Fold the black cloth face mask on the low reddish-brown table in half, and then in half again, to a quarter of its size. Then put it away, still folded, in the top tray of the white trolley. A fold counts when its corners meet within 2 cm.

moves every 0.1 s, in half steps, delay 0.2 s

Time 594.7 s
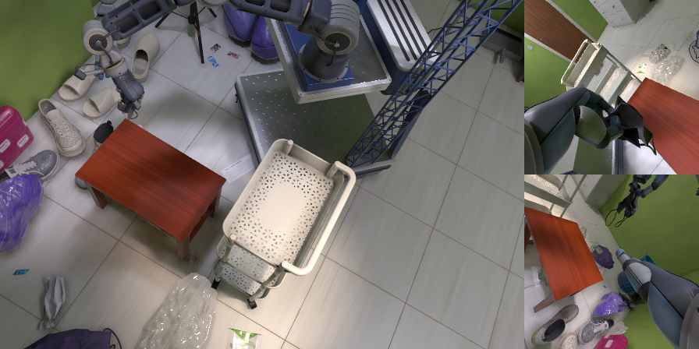C564 R421802482501599489492490401027t547587562i522622580m504631584r486619585e481725554 L446774424497600503421495561000t515468590i516456592m506462552r492464547e499705475

hold
hold
hold
hold
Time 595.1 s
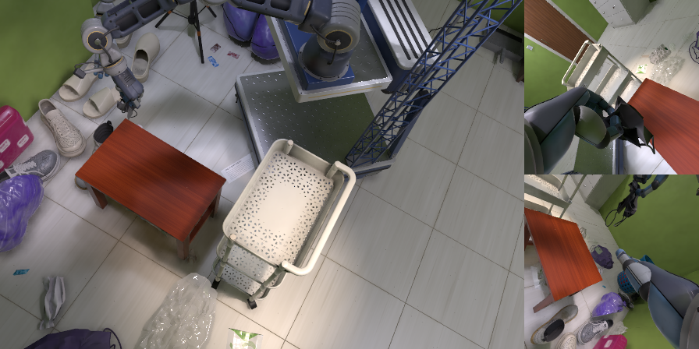C564 R421801482501599489492490401027t547587562i522622580m504631584r486619585e481725554 L446773424497600503421495561000t515468590i516456592m506462552r492464547e499704474

hold
hold
L519490488500502500500
L539482476500506502500
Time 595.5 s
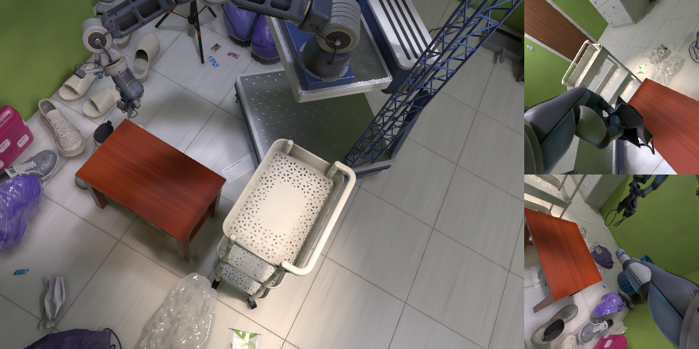C564 R421801482501599489492490401027t547587562i522622580m504631584r486619585e481725554 L446773424497600503421495561000t515468590i516456592m506462552r492464547e499704474

L555474466500510502500
Rr500499500 L565470460500510500500
Rr499502497 L570468457500510500500
L570468457500512500500i502510494
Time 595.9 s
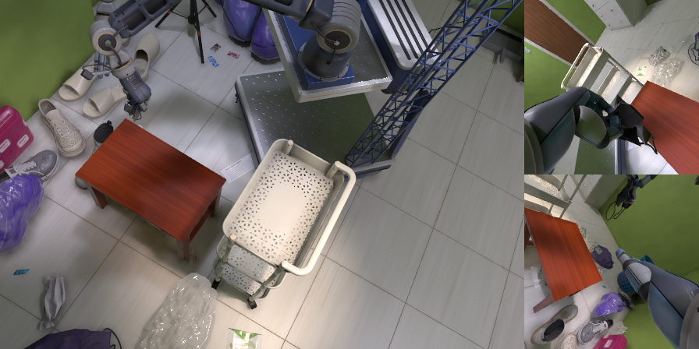C564 R421801482501599489492490401027t547587562i522622580m504631584r486619585e481725554 L455769418496600503424495564000t515468590i516456592m506462552r492464547e503693479

L570468457500512500500
Rr500503496 L568468457500512500500
Rr500503496 L568468455498510500500
L570468455498510500500
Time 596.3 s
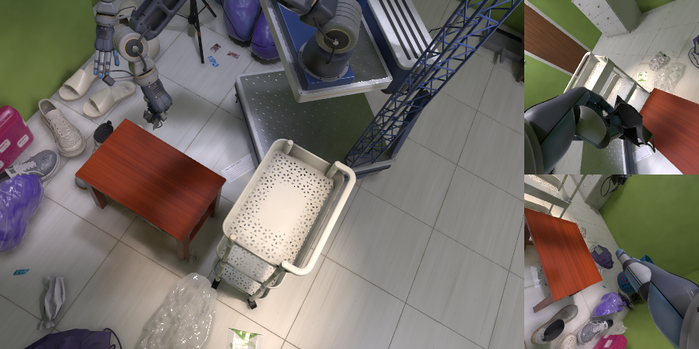C564 R421801482501599489492490401027t547587562i522622580m504631584r485619586e481725554 L470763409496600504430494571000t515468590i516456592m506462552r492464547e508680480

L572470458500512500500
L572472458500512500500
L571474460500510500500
L573478462500510500500
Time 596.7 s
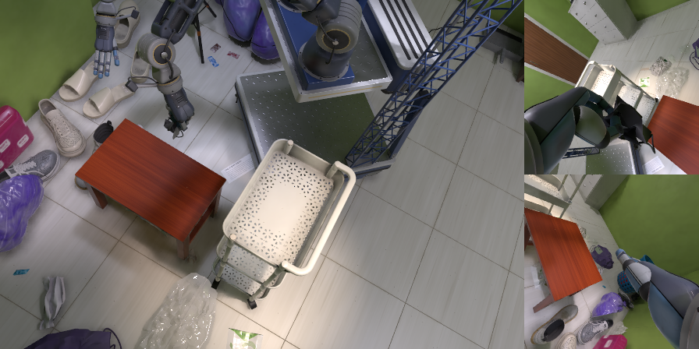C564 R421801482501599489492490401027t547587562i522622580m504631584r485619585e481725554 L485756399496600504436494577000t515468590i516456592m506462552r492464547e514670478

L572486468500510500500
L571490470498510500500
R502498500r500499500 L573492472498510500500
Rr500502497 L572496474500510500500
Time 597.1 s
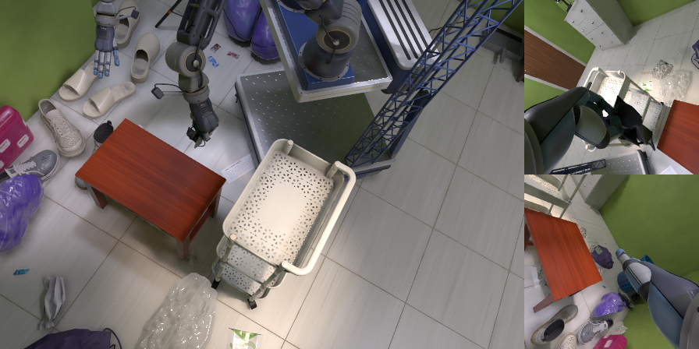C564 R421801482501599489492490401027t547587562i522622580m504631584r485619585e481725554 L501753391496600504442494582000t515468590i516456592m506462552r492464547e520662475

Rr500503496 L572498476500510500500
L572498474500510500500
L572498474500510500500
L574498477500510500500
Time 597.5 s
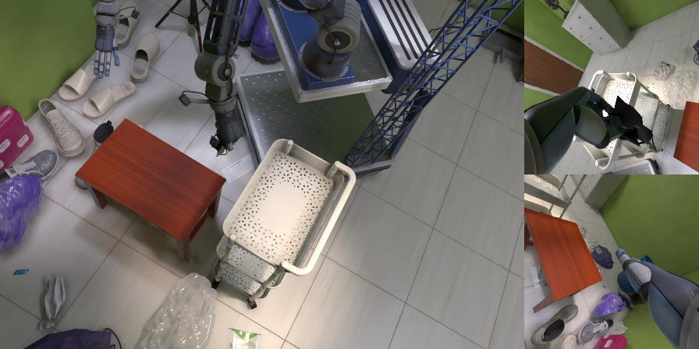C564 R421801482501599489492490401027t547587562i522622580m504631584r486619586e481725554 L516752385497600504449495586000t515468590i516456592m506462552r492464547e525655469

L572498476500510500500
L572498476500510500500
L572500476500510500500
L572502476500510500500
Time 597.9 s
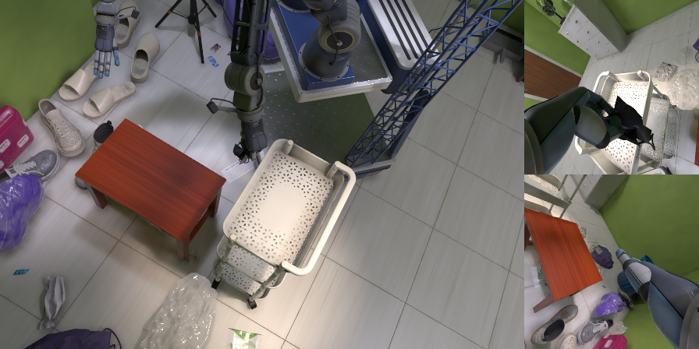C564 R421801482501599489492490401027t547587562i522622580m504631584r486619585e481725554 L532752380497600505456494590000t515468590i516456592m506462552r492464547e532650462

L563514476500510500500
L552530482500508500500
L534542488
L516548494
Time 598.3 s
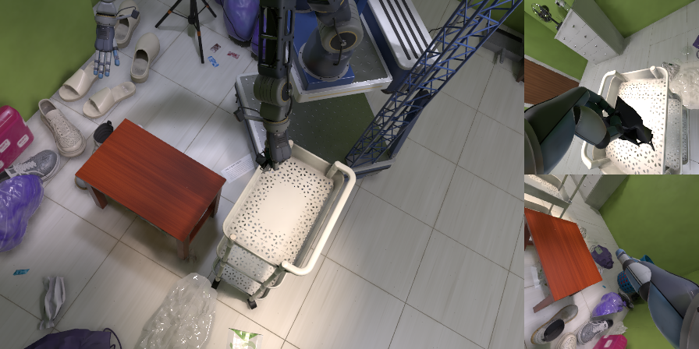C564 R421801482501599489492490401027t547587562i522622580m504631584r486619585e481725554 L546755375498600505463494593000t515468590i516456592m506462552r492464547e538648451

Rr500499500 L507550496
Rr500502497 L503550497
L503540497
L502528499
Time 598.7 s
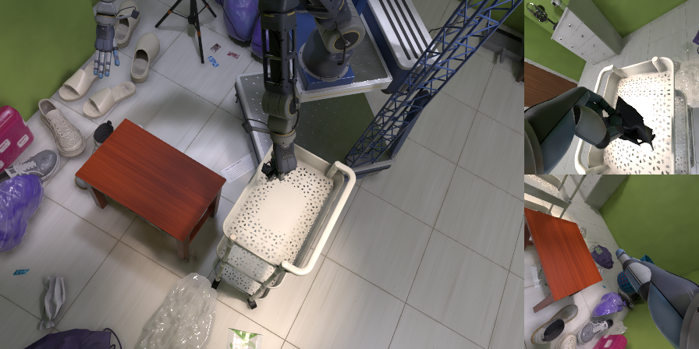C564 R421801482501599489492490401027t547587562i522622580m504631584r486618587e481725554 L550766373498600505464494593000t515468590i516456592m506462552r492464547e533654443

L502514500
hold
hold
hold
